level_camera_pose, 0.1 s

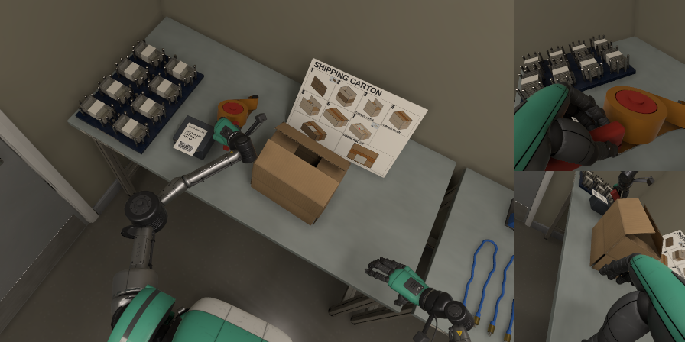R 443 1101 163, -12 98 13, -66 -18 73, 96, tips 15 -12 123, 21 105 125, 4 106 125, -13 106 122, -28 105 102. L 5 1154 691, 19 86 48, 83 12 -54, 17, tips 18 -24 127, 23 -60 125, 3 -53 123, -12 -48 118, -22 -41 102. Base. Camera 2122, 7 91 42, 100 -8 0
R611775291488598513434482573096t500500500i500500500m500500500r500500500l500500500 L501789423519586548583512446017t500500500i500500500m500500500r500500500l500500500 B500500500

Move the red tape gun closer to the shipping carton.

Rt500500501i500502500m500499501r500501500 L501789416523582552579515440003t496476494i499511496m501505497r501501500l503503498
